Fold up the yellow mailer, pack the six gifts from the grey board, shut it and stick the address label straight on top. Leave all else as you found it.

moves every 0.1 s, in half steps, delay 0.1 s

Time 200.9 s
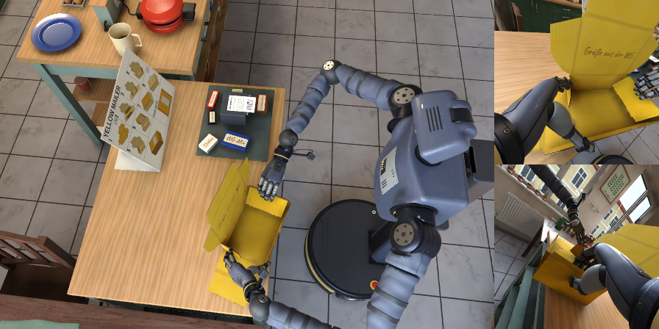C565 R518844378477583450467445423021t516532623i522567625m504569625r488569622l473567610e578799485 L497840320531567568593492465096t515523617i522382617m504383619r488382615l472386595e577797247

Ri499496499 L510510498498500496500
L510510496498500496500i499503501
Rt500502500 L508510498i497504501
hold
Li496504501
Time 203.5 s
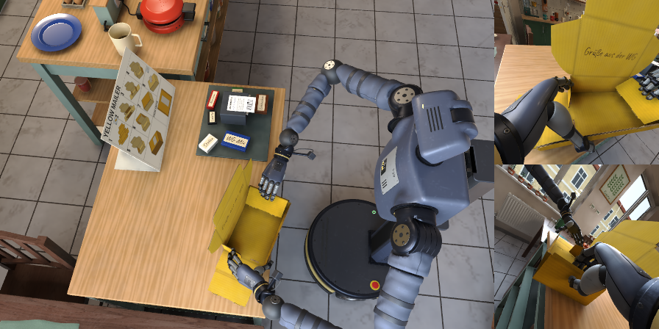C565 R519843378477583449467445423021t516532623i521567625m504569625r488569622l473567610e579799485 L499844321512567573597509476096t515523617i521383618m504383619r488382615l472386595e585797243

Ri500495498 L503510512498478496500
L503510514498478496500
L503510514500480496500
Rt500500501 L505508512500482496500
Rt500501501 L505506512500484496500
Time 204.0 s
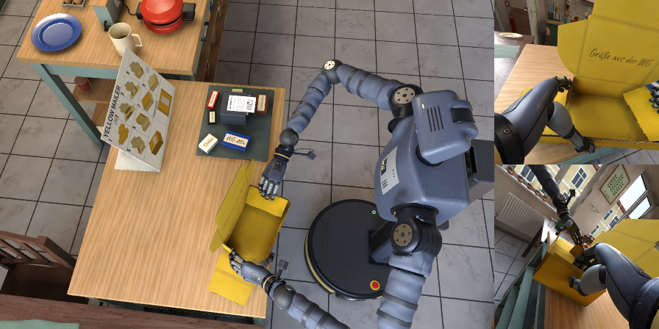C565 R519843378477583449467445423021t516532623i522566624m504568625r488569622l473567610e579799486 L499844324499567574599509493096t515523617i522383618m504383619r488382615l472386595e585791241

L502504510500488496500i495503501
L500504506500492496500
Ri500497499
hold
Rt500502499 Li496503500
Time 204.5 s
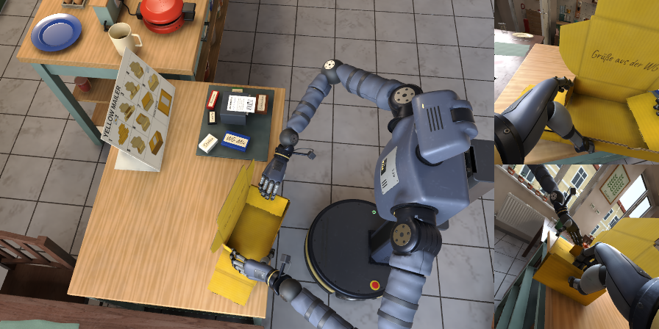C565 R519843379477583450467445423021t516531624i522565624m504568625r488569622l473567610e579799486 L500844326493567574600509502096t514523617i521383618m504382619r488382615l472386595e586792241

R498502496i499498500 L500506500
R498508494506500496500
R496512494514502493500 Lt501500500i497502501
R496512494516502493500i500498500
R498510494516500493500
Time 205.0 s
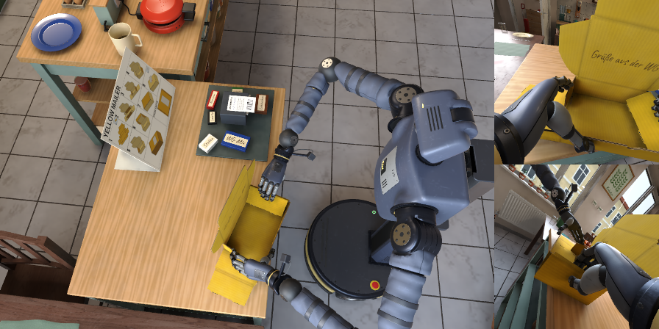C565 R519845378479587455465450421020t516532623i521567625m504568625r488569622l473567610e571787484 L500844326493567574600508502096t515523617i520384617m504382619r488382615l472386595e586792241

R498512496518500491500
R496510498518500491500 L500506500500500498500
R496510498518500493500 L500506500i497501501
R496510498516500493500
hold
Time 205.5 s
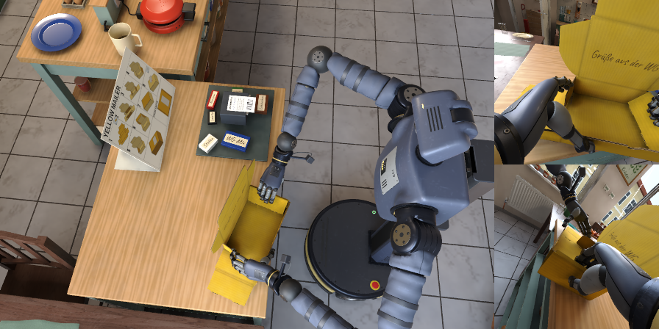C565 R519847378485593467462464415021t516532623i521567625m504568625r488569622l473567610e561767474 L500844326492567574600509502096t515523617i520384618m504382619r488382615l472386595e586792241

Ri501497499 Li498502500
R498502502
Lm500502500
hold
Li498501501
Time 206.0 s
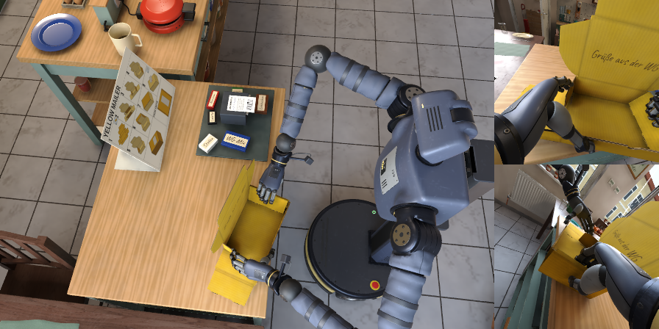C565 R518848378487595470462468414020t516532623i522567625m504568625r488569622l473567610e559763471 L500844326493567574600509502096t515523617i521384617m504383618r488382615l472386595e586792241

R500504500504500498500i499498500
R498508500512500495500 Lt500500501
R496512498518500493500 Lm501501501
R496514498520500491500
R496516498520500491500t500499500i500497499
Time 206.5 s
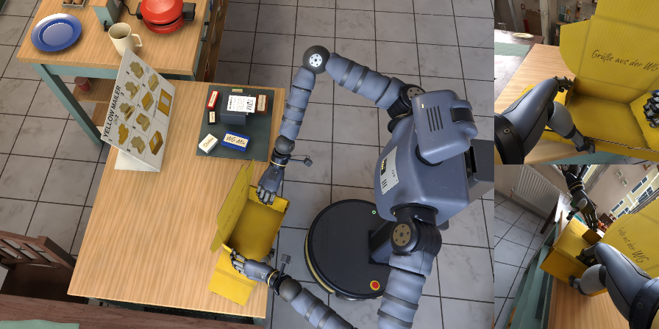C565 R518850378491598481460479411020t516533623i521567625m504568625r488569622l473567610e555754462 L500844326493567574600509502096t515524617i522383618m504383619r488382615l472386595e586792241

R496516500520500491500 Lt499499500
R496518498520500491500 Lt498499500i496502501
R498518496520500491500 Li496502500
R498516498518500493500 Lt500499500m500501500
hold
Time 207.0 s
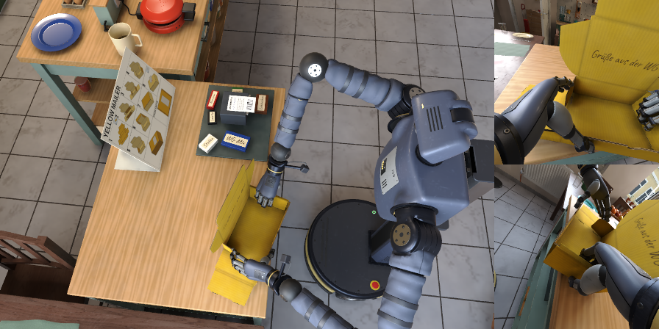C565 R518854378499600496459496409020t516532623i522566624m504568625r488569622l473567610e551749451 L500844326493567574600509502096t514524617i521383618m504383619r488382615l472386595e586792241

hold
Lt500499500
Ri499499500
Lm499500501
Rt499496502i499502501m500498501r500497500l500501500 Li498502501
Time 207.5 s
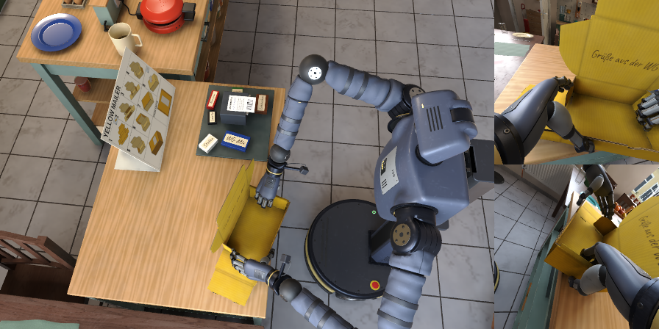C565 R518855378499600499459499409021t516532623i521566625m504568625r488569622l473567610e551747447 L500844326493567574600509502096t515523617i520383617m504383619r488382615l472386595e586792241

Rt500498501i500501501m500501501r500495500l500499500
R500500500500498500500t500506499i500497500m500499500 Lt501500500
R500498500t502517495i500492498m500497499r500497499 Lm501500500
R500496500500498500500t502520493i500490497m500495498r500496499
R500492502500496500500t502520491i500488496m500495498r500496499 Lt500501500i499502501m501500499
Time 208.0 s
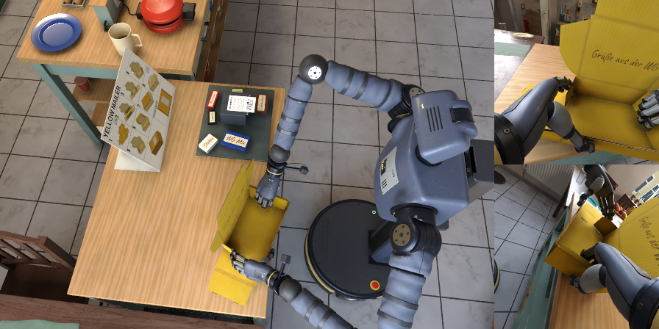C565 R518854378499600499460499408013t516538622i521564625m504566625r488564621l473566610e551748448 L500844326493567574600509502096t515523617i520383617m504382619r488382615l472386595e586793241

R500492500500494500500t502518492i500489496m500496498
R500492500t502517492i499486495m500494498r500497499l500498500
R500494502500498500500t501517493i499485495r500497499l500497500 Li498503502
R502494502l500497500 Li498503502
R502496500t502518492i500484495m500494499r501497499l500497500
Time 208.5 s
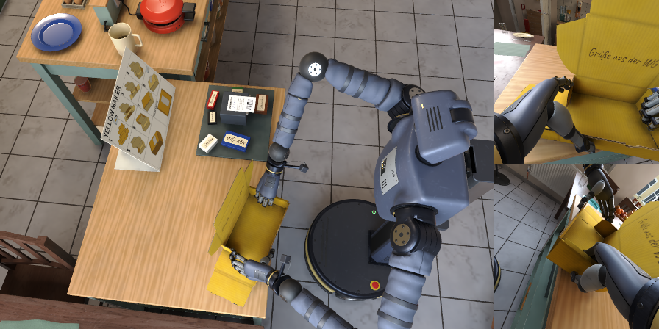C565 R518852378499600499463499407004t516543621i520562624m504562623r487562621l472563610e552749451 L500844326492567574600509502096t515524617i521382618m504383618r488382615l472386595e586792241

hold
R500498500i499483494m500493498l500498500 Lt500499500
Rt501520491i499483494 Li498504501
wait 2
Rt502521490i499482493m501492497l500498499 Lt499500500
hold
R500504502
R500508502
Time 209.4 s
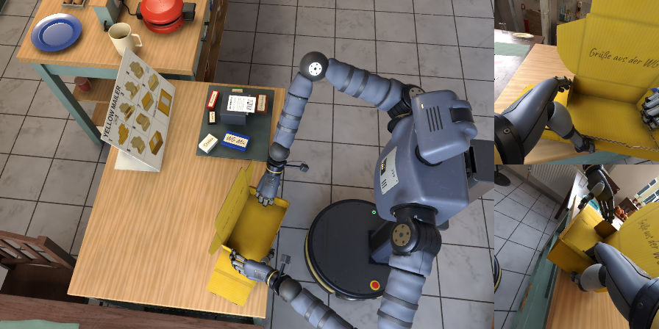C565 R518852378499600499463499407004t516543622i520561625m504561624r488561621l472560609e552749451 L500844326492567574600509502096t515523617i522383617m504383618r488382615l472386595e586793241

R498510502
R498510500 Li497504501
R498512500
R498512498
R500512498 Li497503502
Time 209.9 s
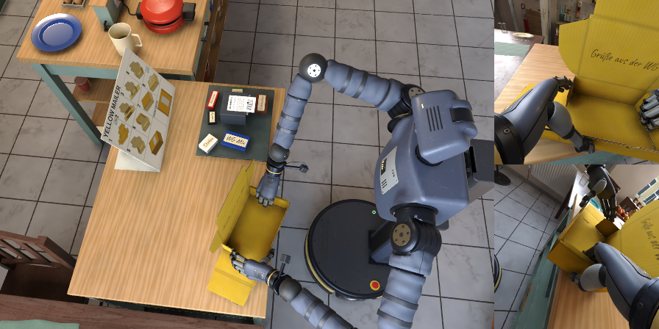C565 R518855378499600499463499407004t516542622i520561625m504560624r488560620l472560609e551751451 L500844326493567574600509502096t515523617i521384617m504383618r488382615l472386595e586793241

R500514498
R500516498
L498506498i498503501
hold
Li499503501
hold
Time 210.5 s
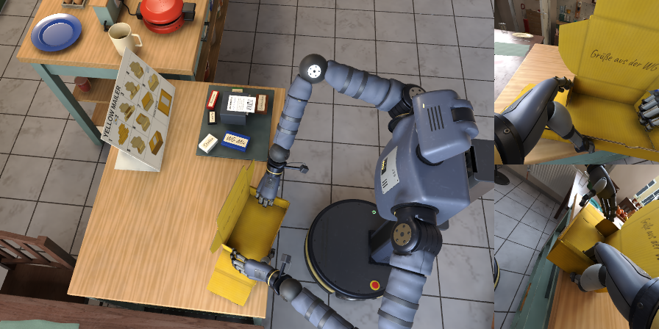C565 R518855378498600499463498407004t516541622i520560624m504560624r488560620l472559609e551751451 L500844326493567574600509502096t515523617i521384618m504383618r488382615l472386595e586792241

hold
Rt501522489i500485494
Rt500518493i500488496m500495498r499500500 Li498502501
R500516500t499515494i500490497
Rt499512495m500496498r500501501 L498504500
Rt499511496i500492498m500497499
Rt500505498i500496499m500499500
R502514502t501500500i500501500m500501500r500500499l500501500
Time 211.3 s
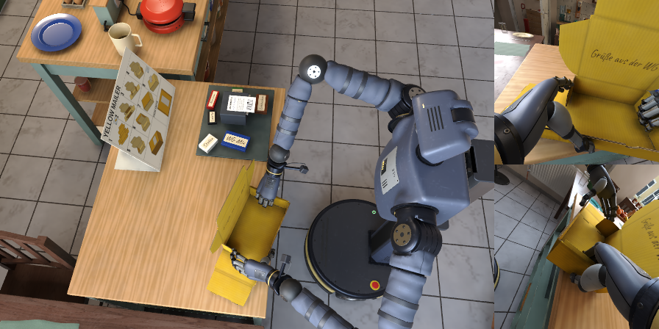C565 R518856378498600499463498407004t515540623i520559625m504559623r488561621l472559609e551751451 L500844326493567574600509502096t515523617i521383618m504383618r488382615l472386595e586793241

Rt500499500i500502500m500502500r499501499l500502500
R502506500t500501500i500500499m500501500r500498499l500501500 Li498502500
R502502502t500499500i500502500m500501500r500499500l500502500
R500500502t500498500i500504500m500503500r500502500l500504500
Rt500497499i500504500
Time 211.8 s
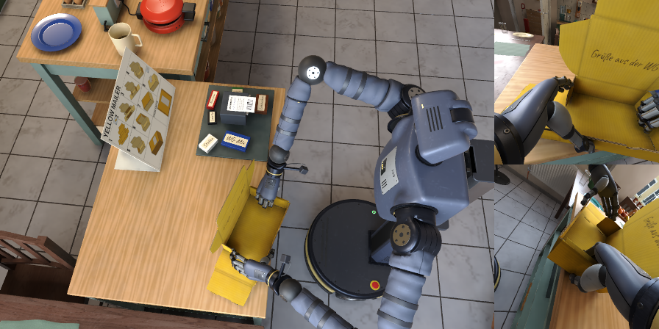C565 R518857378499600499463499407009t515538623i520562624m504562624r488560620l472561609e551751450 L500844326493567574600508502096t515523617i521384617m504383618r488382615l472386595e586793241

R500500500t500498500i500503500r500503500
Rr500501500
Li499502501
Ri500499500r500499500
Rm500499500
hold
Ri500499500
Rm500498500
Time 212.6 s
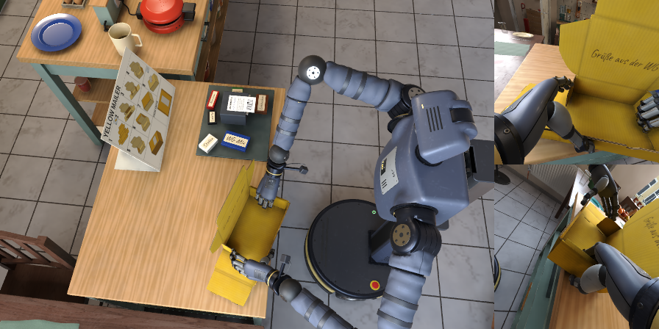C565 R518856378499600499463499407015t515536623i520565625m504565624r487563620l472565609e551751450 L500844326493567574600508502096t515523617i521383617m504383618r488382615l472386595e586793241

R500500502i500499500 Lt501500500
hold
R500502502
hold
Rm501499499 Li498501501
Rt500493500i500504500m501504499r500504500l500506500
R498498500t500491501i500506500m500506500r500505501l500507500
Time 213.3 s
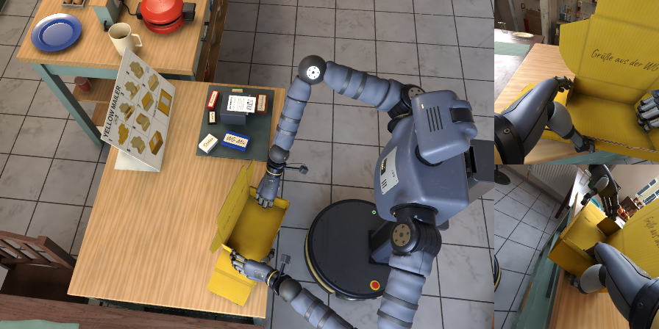C565 R518857378499600499463499407014t515536623i520565625m504564624r487563620l472565609e551751450 L500844326493567574600508502096t515523617i521383617m504383618r488382615l472386595e586793241

R498496496t500491501i501508501m500508501r500506501l500507500 Li498502501
R498494494t500493501i501507501m499508501r500505501l500504500
R498494496i500503500m499506501r500504500 Lt499500500
Rt500497501m499501501l500501500
Rt500498500i500498500m500497500r500501500
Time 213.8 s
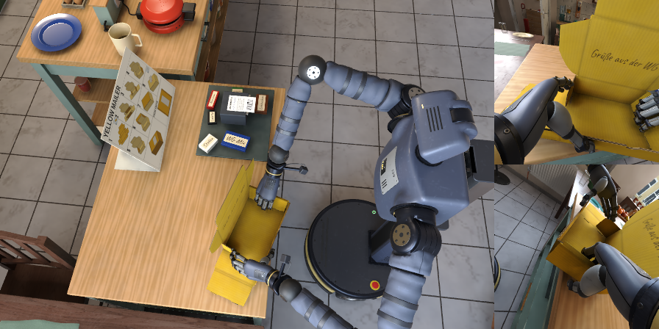C565 R518855377499600499463499407036t515524624i521575626m504575625r487572622l472573609e551751450 L500844326493567574600509502096t515523617i521383618m504383618r488382615l472386595e586793241

R498500500m500496500 Li497503501
Rr500499500
R498500500t500501500m500499500r500495500l500497500
R490496504500506500500t501509498i500496499m500498499
R480494507500508500500t501517496i500491498m500496498r500497500
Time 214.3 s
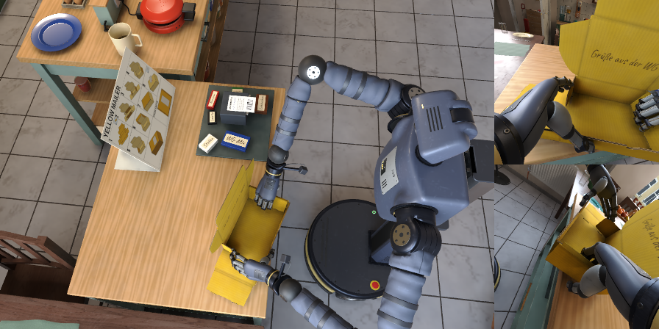C565 R517855378499600499462499408033t515525624i521573625m504572625r487570622l473571609e551750450 L500844326493567574600509502096t515523617i521383618m504383618r488382615l472386595e586793241

R476492509500506500500t502525493i500487497m500493498r500496499l500498500
R479494513t502519494i499489498 Li498502501
R484496511498498500500t502519492i499489497m500495499r500496499
R490498506500496500500t501511495i499491497
R494500504500496500500t501513495i500487496m501494499r501497500l500496500
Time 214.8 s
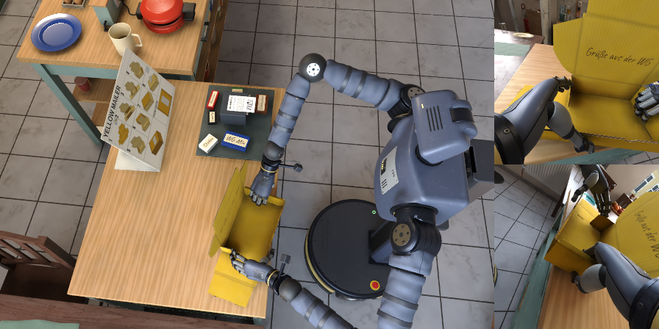C565 R513854380499600499460498408006t516544619i520563624m504565623r487566621l473569609e551753454 L500844326493567574600509502096t515523617i521382617m504383618r488382615l472386595e586793241

R500500500500496500500i500486496m501493499l500495500
Rt502514494r500497499l500495500
R502500500500498500500t502516493i499486495m500493498r500497499l500496500 L502500502i498504501
R500502502t502517493i499486495r500497499l500498500 L506482500
L514458499
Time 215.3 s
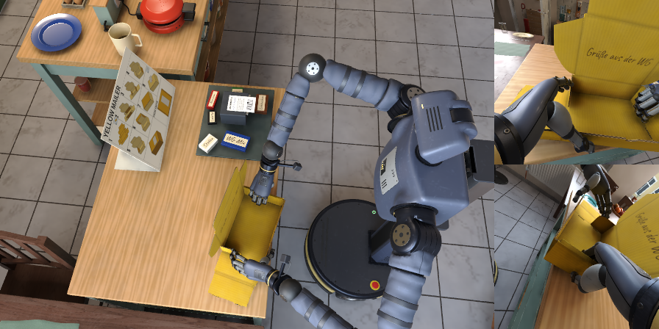C565 R512854380499600499463499407004t516543621i520561624m504562624r488563621l472564609e552756457 L500843326493567574600508502096t515523617i520385618m504383618r488382615l472386595e586792241

Rt502518492i500486495m500493498 L529438511t501500500i501500500
L543432520498502502500i502498499
Rt502519492i500484495l500499500 L547440524488510507500i502497499
L541454524477518513500
R500500500t501519491i499484494m500492497l500499500 L527470521473522515500
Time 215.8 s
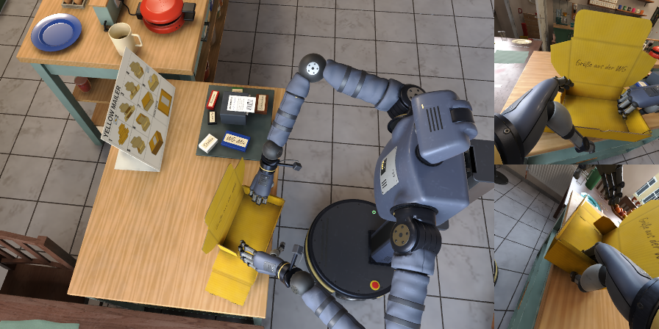C565 R512854380499600499463499407004t516543621i521561625m504562624r488563621l472563609e552757457 L509829329494571570599511497096t515523617i521384617m504383618r488382615l472386595e590785237

Rt501520490i499483493m500491496l500499500 L519482515473522515500
L515490511473522515500
L513492511473522517500
R500500500500496500500 L513492511473522517500
R498500502500492500500 L513492511471522515500
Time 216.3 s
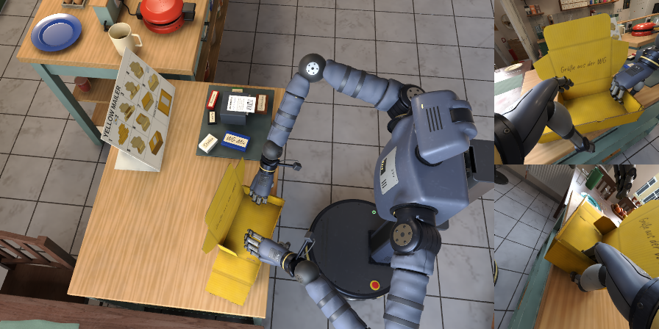C565 R512854380499600499464499407004t516543622i522561625m504561624r488562620l472562609e552757457 L514825332493587548593523471096t515523617i521383617m504383618r488382615l472386595e588783238

R496500502500488500500e503526514 L513492511471520515500
R494500502500484500500 L511492512473520517500
R492498502500482500500 L513492511473522517500
R492500504500480500500 L513494511473522515500
R490500502500478500500 L513494513473522515500
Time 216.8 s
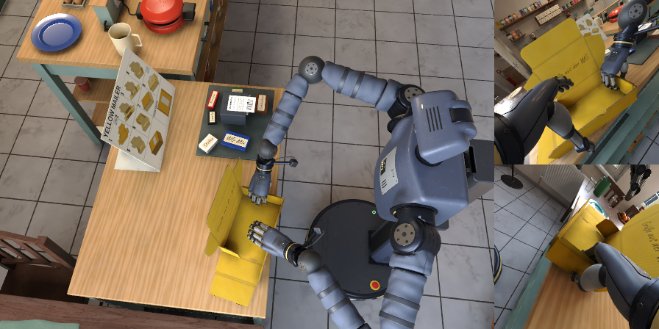C565 R510854381499600499478499402004t517543622i522561625m504561624r488562620l472562609e553766461 L517823334487596526581526447096t515523617i521383617m504383618r488382615l472386595e584785240

R490500502500478500500 L513494511475518515500
R490500502500478500500 L508494506484512509500
R490500502500478500500
R490498500500480500500
R490498498500482500500t499520491l500499500
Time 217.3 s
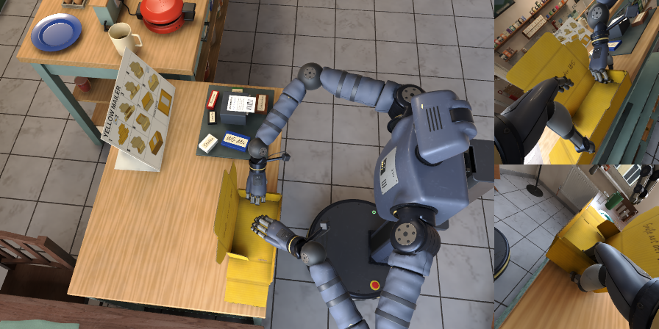C565 R508854382500600499496499400003t517543622i522561625m504561624r488561620l472562609e553773461 L518822335482597515573524436096t515523617i521383617m504383618r488382615l472386595e582786241

R492500498500484500500
R496500498500488500500
R496500500500492500500
R496500500
R498500500500498500500
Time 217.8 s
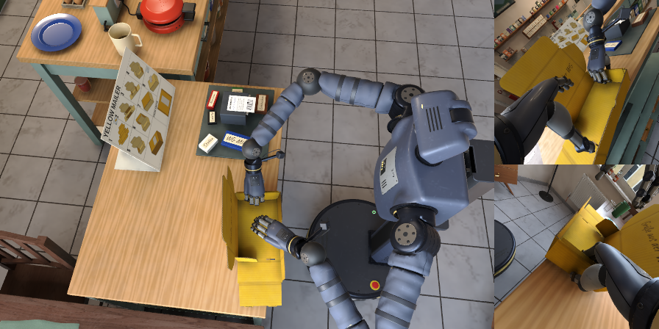C565 R506854382500600499508499400004t517542622i522561625m504561624r488561620l472561609e552777458 L518822335482597516574524437096t515523617i521383617m504383618r488382615l472386595e582786241

hold
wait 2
Lt506496502i500498499m500499500
Rm501491496l500499500 Lt536473505i502490495m500495500r500497499
Lt559442494i503482488m500484496r498491496l497498498
Lt553416474i505479483m500471488r496482490l493496497
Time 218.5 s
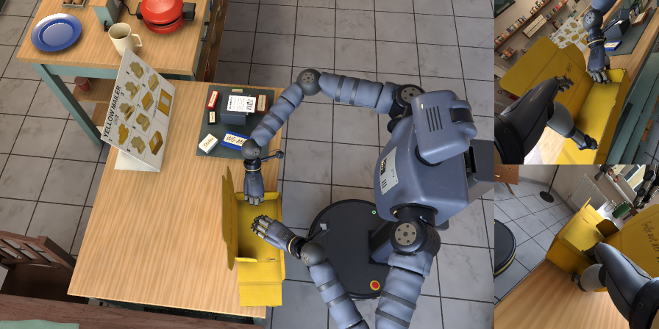C565 R506854381500600499508499400004t517542622i522561625m504561624r488561620l472561609e552777458 L518822335482597516574524437096t528516620i522379616m504381619r488381615l472386595e582786241

Lt516408457m500473485r496481488l491494494
Lt482429463i502493492m500484489r497487490l492497496
Lt478464481i501497496m500496497r498493493
Lt487490497i501500500m500503503r499495495l498498497
Lt496504508i502505506m500526517r500509508l499500500
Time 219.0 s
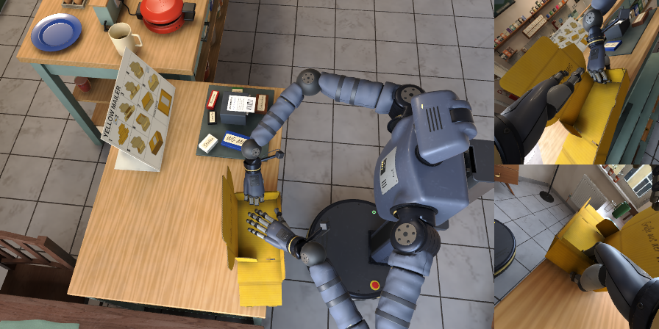C565 R506854381500600499508499400004t517542622i522561625m504561624r488561620l473560609e552777458 L518822335482597516574524437034t565402576i527358598m504348603r483359601l461381589e582786241

Lt489511514i502518516m500581515r504559522l502522513
Lt480516515i502524518m501603473r507599495l511566510
Lt475516510i500524515m501574444r506586451l517579475
Lt481509504m501527452r504541441l512553454
Lt492504500r501506465l507515462
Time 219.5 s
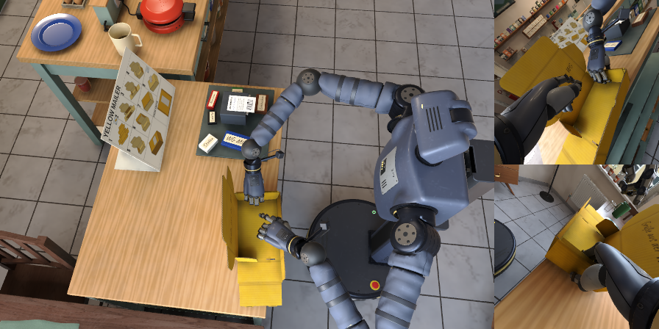C565 R506854381500600499508499400004t517542622i522561625m504561624r488561620l473560609e552777458 L518822335482597516574524437000t537418594i529385619m505459577r490462580l473459583e582786241

Rt498519491i498483494l500499500 Lt499503500i500503502m500500493l502500484
Lt501502501m500499495r500500497l501499495
L507504512498496500500t500502501l501500497
L513506529498492498500t500501500
L523510553496486494500t499500500l500500499
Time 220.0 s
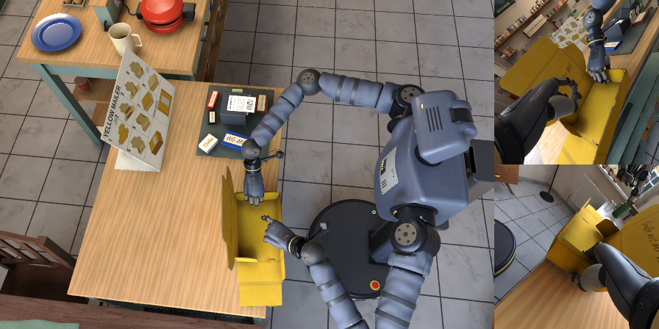C565 R506854381500600499508499400004t516542622i520561625m504560624r488561620l472560609e552777458 L519823337482597515575523438000t533422595i529390621m505459564r490462559l478463555e579789243

L529514569496482492500
L534516578496480492500
L532518579494478492500e423570596
L534520576494478492500e427562606
L536520574494478492500
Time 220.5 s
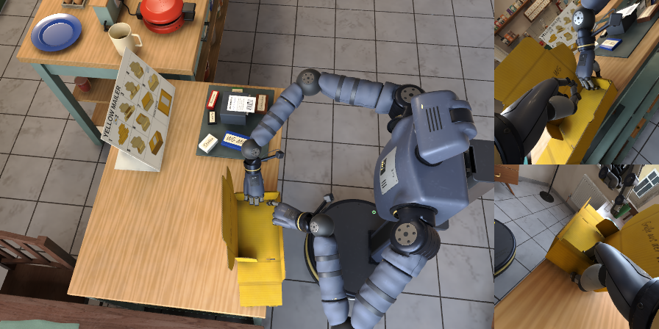C565 R506854381500600499508499400004t516542622i520561625m504560624r488561620l472560609e552777458 L526827353486599509585516450000t532422595i529390621m505459564r490462559l478463554e564804259

L529524565496482494500
L514534549496490496500
L504540532498496498500
Rm501490495l500499500 L497540520
L496528510500500500500
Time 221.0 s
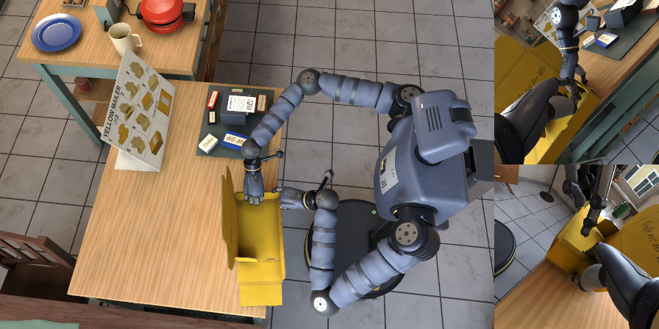C565 R506854382500600498508498400004t516542622i520561625m504560624r488561620l472560609e552777458 L532836369490599504592510461000t532422595i529390621m505459564r490462559l478463554e556817281

hold
hold
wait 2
L500500500
Rt498513494i500488495m500492496r500500501l501499500 L498504502
Rt497509497i500490497m500493497r500501501 L498508506
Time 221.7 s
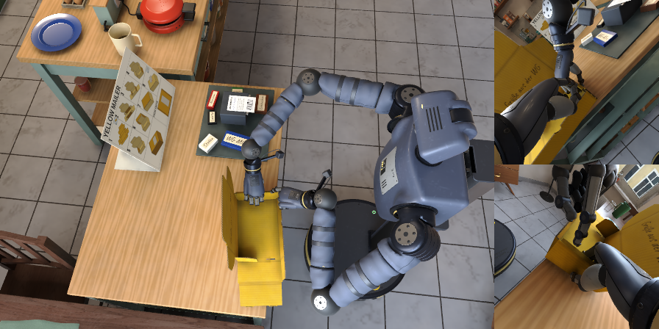C565 R506854381500600498508498400004t516542622i520561625m505560624r488561620l472559609e552777458 L531838370490599504591510461000t532422595i529390621m505459564r490462559l478463554e556817281

Rt498507498i500492497m500494497 L498510504
R500500500t498506498m500496498r500499500 L500510502
R500502498t499506498i500494498m499497499 L502510500
R502502498t499506498i501496499m499498500 L502510498
Rt500505498m500499500e498496498 L500512498
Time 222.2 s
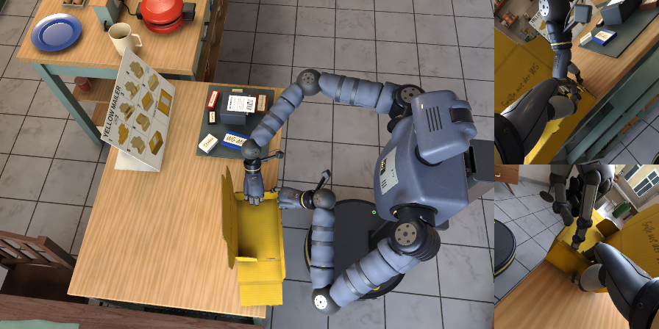C565 R506854381500600499508499400005t515539623i520559625m504559623r488561621l473558609e552778458 L531841371490599504591511461000t532422595i529389621m505459564r490462559l478463554e557818281

Rt500506498i500497499 L500514498e502498498
Rt500507498i500496499m500498500 Li501503501
L500512500
Rt501507498 Li500504501
Rm500499499 Li500505502
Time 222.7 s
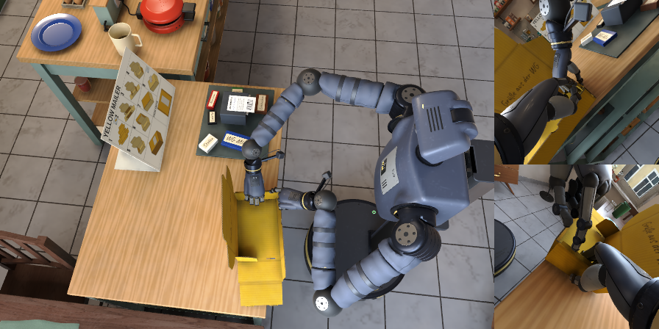C565 R506854381500600499508499400006t514538624i521559625m504559624r488561621l473558609e552777458 L531841370488599505591513461000t532422595i529387620m505459564r490462559l478463554e558818280

Li500506502
L500512502
L500514504i501507502
Rt502507498 L500516504496498494500
L498516504
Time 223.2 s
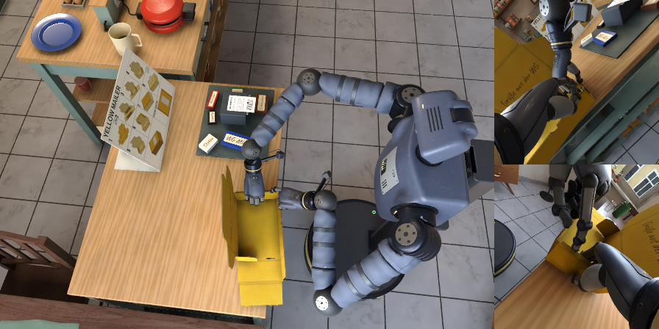C565 R506854381500600499508499400006t514538624i521559625m504559624r488561621l473558609e552777458 L531841371488599506591513461000t532422595i528388620m505459564r490462559l478463554e558819281

hold
Rt501506498i500498499
Rt500502500i500499500 L500510500i500507503
Rt500499500i500501500m500501500r500501500l500501500 L500506500
R498500496t500498500i500502500m500503500r500503500l500503500 L500506500i500508503
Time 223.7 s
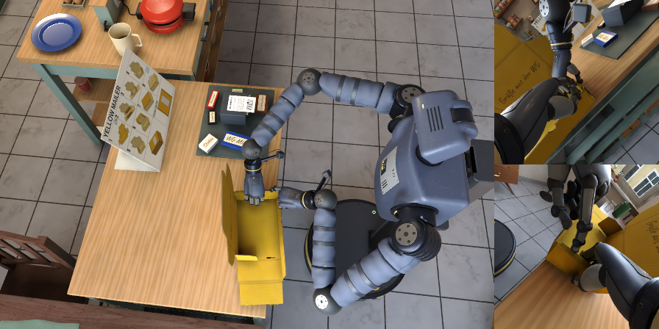C565 R506854381500600499508499400007t514537624i522559625m504559624r488561621l473558609e552777458 L531841372488599505592513462000t532422595i529388620m505459564r490462559l478463554e557819281

Rt500501499i500501500m500501500r500501500l500501500 Li500508503
Rt500500499i500501500m500501500r500501500l500501500
Rt500494500i500505500m500506501r500506500l500507500
Rt500489500i500510500m500509501r500507500l500511500
Rt501489500i499510500m500508501l500508500
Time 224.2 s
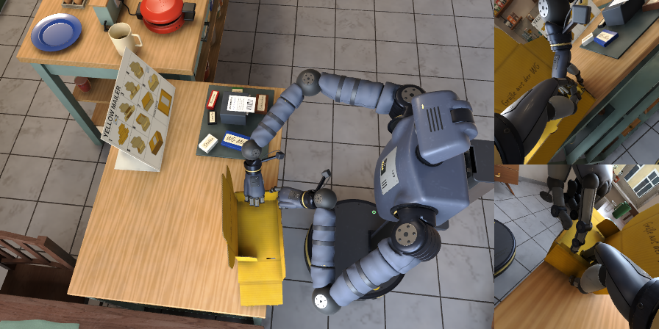C565 R506854381500600498508499400018t514531624i522565625m504565625r488566621l473564609e552777457 L531841371488599505592513462000t532422595i528390621m505459564r490462559l478463554e557819282

Rt501495500i499508500r500502501l500505500 Li501508503
Ri499502500m500502500
Ri500497500m500501500
hold
Ri500497500
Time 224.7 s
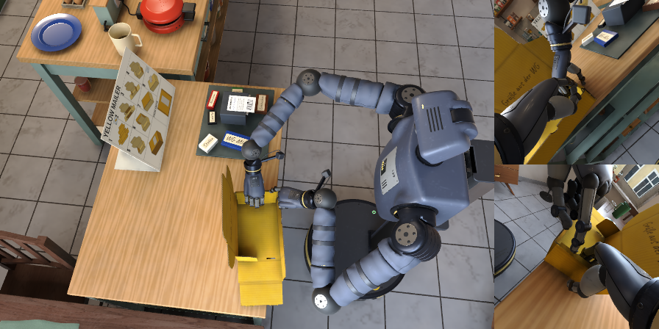C565 R506854381500600498508499400033t515524624i521572625m504572625r488570622l473572609e552777457 L531841371488599505592513462000t532422595i528390622m505459564r490462559l478463554e557819282

Ri500497500 Li501507503
Rm500498500 L502506500
Ri500497500 L502488500i502507502
L500468496500500494500
L491454474510496494500i500502500
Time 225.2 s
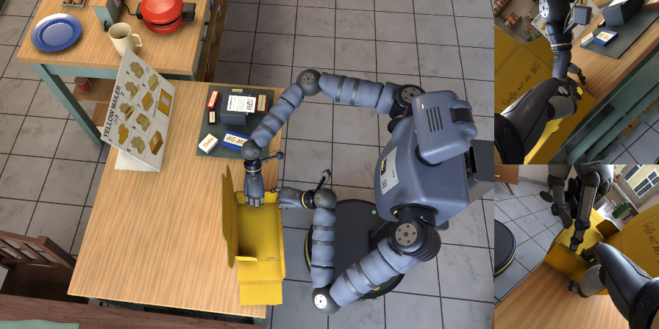C565 R506854381500600499508499400031t515524624i521570626m504570625r488570622l473572609e552777457 L531840371489599504592512462000t532422595i530394623m505459564r490462559l478463554e557818282

Rt500503500m500497500r500497500l499497500 L482452449522490491500i499495498
R500500502500502500500i500497500m500499500r500494500l499494500 L477458429529486489500i499494498e542464406
R500502504500504500500t500507499i500495499m500499500l500495500 L474464421531484488500i499495498e555456395
Rt501509498i500494498m500499499 L472470419533482488500
R500500502500502500500r500498499 L470476423533482488500
